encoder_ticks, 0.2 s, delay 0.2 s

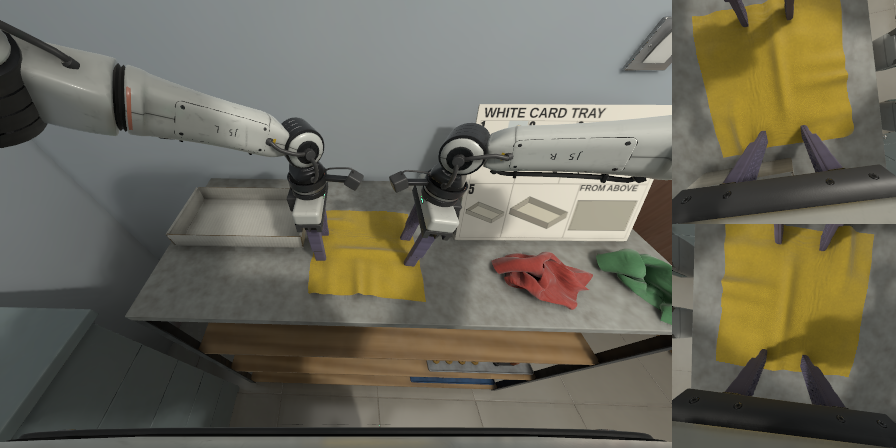R joints 103 40 -115 102 -81 67 -28, 463 -170 909, 1 9 -100, 100 -7 0, 62. L joints 109 12 -124 87 -65 58 -32, 478 33 909, 0 -9 -100, -100 7 0, 62. Torso joints 385. Base. Head 0 49. Camera 147 0 1352, 66 0 -75, 0 -100 0
3219,2503,741,3203,1130,2815,1727,62,3286,2186,634,3039,1313,2710,1689,62,385,0,0,2048,2048,2601

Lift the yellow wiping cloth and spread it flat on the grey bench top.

3215,2502,739,3202,1128,2811,1726,54,3283,2185,632,3039,1311,2706,1690,53,385,0,0,2048,2050,2600
